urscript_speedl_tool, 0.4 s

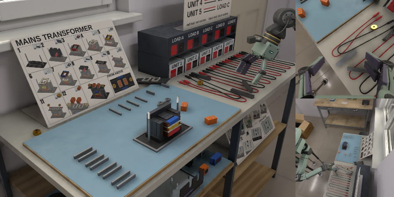R 379 434 1067, -45 89 -9, -15 2 99, 107. Base. Camera 512, 0 44 90, 100 0 0

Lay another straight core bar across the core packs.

speedl(in_tool([-0.098, 0.112, 0.006, -0.11, 0.17, 0.22]), a=5)
rq_move(27)
set_base([0.000, 0.000, 0.000])
